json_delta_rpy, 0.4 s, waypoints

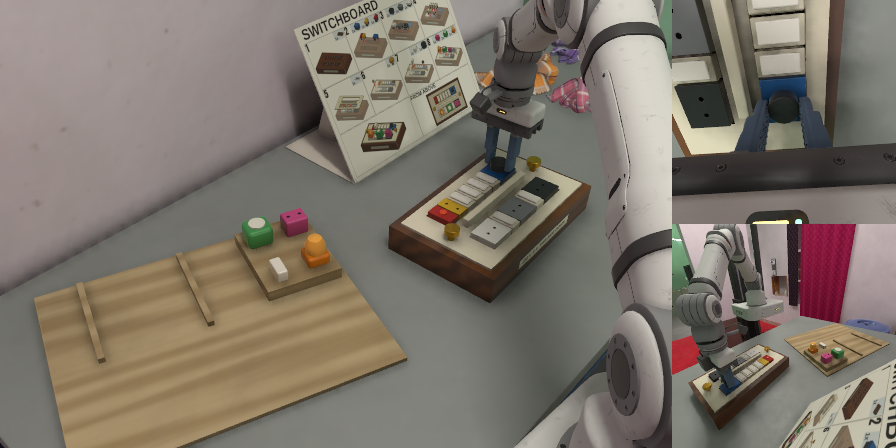R 574 -451 84, 0 1 -100, 99 13 0, 29. Base. Camera -36 465 788, 59 -51 -62, -66 -75 -1

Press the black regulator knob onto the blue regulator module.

{"arm": {"position": {"x": 0.3, "y": -0.1, "z": 0.5}, "rotation": {"roll": 0.0, "pitch": -0.2, "yaw": 0.0}, "grip": 0.40}, "base": {"forward": -0.2, "left": 0.0, "turn_left": 0.0}}
